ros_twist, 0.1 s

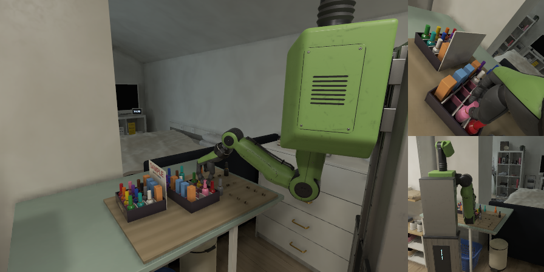R 448 -177 932, 3 0 -100, 100 -9 3, 6, tips 15 37 124, 24 57 125, 7 58 125, -10 42 56. Base. Camera 41 558 1310, 48 -85 -22, -87 -49 0

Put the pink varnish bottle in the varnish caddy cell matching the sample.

twist: {linear: {x: -0.011, y: 0.003, z: -0.042}, angular: {x: 0.00, y: 0.00, z: 0.00}}
gripper: {position: 0.000}
thumb: {thumb_x: 0.000, thumb_y: 0.000, thumb_z: 0.000}
index: {index_x: 0.000, index_y: 0.000, index_z: 0.000}
middle: {middle_x: 0.000, middle_y: 0.000, middle_z: 0.000}
ring: {ring_x: 0.000, ring_y: 0.000, ring_z: 0.000}
cmd_vel: {linear: {x: 0.000, y: 0.000}, angular: {z: 0.00}}
